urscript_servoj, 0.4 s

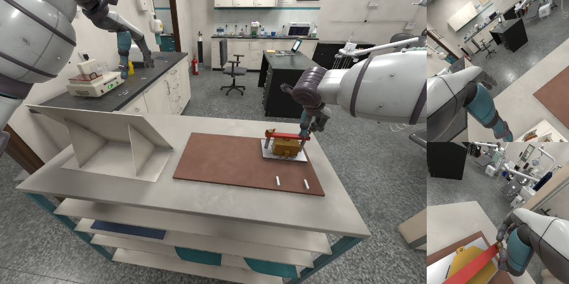R joints 133 33 -112 93 67 -87 112, 848 -185 111, 1 2 -100, 63 -78 -1, 5, tips 10 38 132, 29 73 136, 9 54 87. L joints 96 61 -29 100 66 -99 23, 738 460 346, 0 0 -100, -100 0 0, 119, tips 21 14 152, 30 -130 154, 6 -130 154. Torso joints 422. Camera 225 25 506, 74 22 -63, 29 -96 0
servoj([2.3273, 0.5808, -1.9617, 1.6192, 1.1673, -1.5227, 1.9577]) # right
rq_move(245) # right
set_thumb([0.010, 0.038, 0.132]) # right
set_index([0.029, 0.073, 0.136]) # right
set_middle([0.009, 0.054, 0.087]) # right
servoj([1.6801, 1.0595, -0.5127, 1.7395, 1.1526, -1.7204, 0.3973]) # left
rq_move(0) # left
set_thumb([0.021, 0.014, 0.152]) # left
set_index([0.030, -0.130, 0.154]) # left
set_middle([0.006, -0.130, 0.154]) # left
set_torso([0.422])

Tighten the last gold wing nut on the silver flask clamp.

servoj([2.3175, 0.5551, -1.9589, 1.5935, 1.1977, -1.5916, 2.0340]) # right
rq_move(255) # right
set_thumb([0.025, 0.047, 0.130]) # right
set_index([0.029, 0.063, 0.132]) # right
set_middle([0.009, 0.054, 0.086]) # right
servoj([1.6746, 1.0632, -0.5109, 1.7445, 1.1550, -1.7175, 0.3997]) # left
set_torso([0.424])
